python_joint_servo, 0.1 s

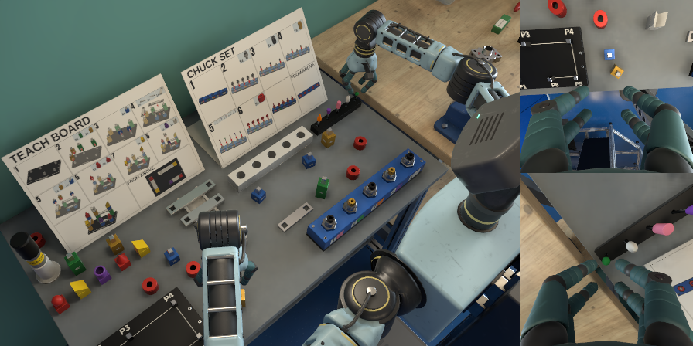R joints 79 39 -77 51 79 -90 -46, 603 -355 70, 0 0 -100, 54 84 0, 23, tips 18 -19 131, 19 19 131, -19 20 131, -19 -20 131. L joints 85 100 -68 134 -77 101 -58, 308 361 190, -1 0 -100, -6 -100 0, 44, tips 19 30 131, 19 -30 131, -19 -29 131, -19 30 131. Torso joints 724. Base. Camera -25 554 1119, 44 -37 -82, -64 -77 0
right.servo_j([1.386, 0.679, -1.335, 0.887, 1.386, -1.571, -0.807])
right.gripper.move(0.023)
right.move_thumb(0.018, -0.019, 0.131)
right.move_index(0.019, 0.019, 0.131)
right.move_middle(-0.019, 0.020, 0.131)
right.move_ring(-0.019, -0.020, 0.131)
left.servo_j([1.477, 1.750, -1.182, 2.343, -1.346, 1.771, -1.010])
left.gripper.move(0.044)
left.move_thumb(0.019, 0.030, 0.131)
left.move_index(0.019, -0.030, 0.131)
left.move_middle(-0.019, -0.029, 0.131)
left.move_ring(-0.019, 0.030, 0.131)
torso.move(0.724)
base.move(0.000, 0.000, 0.000)

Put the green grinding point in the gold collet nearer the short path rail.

right.servo_j([1.369, 0.674, -1.335, 0.877, 1.382, -1.550, -0.813])
right.gripper.move(0.013)
right.move_thumb(0.018, -0.015, 0.131)
right.move_index(0.019, 0.014, 0.131)
right.move_middle(-0.019, 0.016, 0.131)
right.move_ring(-0.019, -0.016, 0.131)
left.move_thumb(0.019, 0.031, 0.131)
left.move_index(0.019, -0.031, 0.131)
left.move_middle(-0.019, -0.030, 0.131)
left.move_ring(-0.019, 0.029, 0.131)
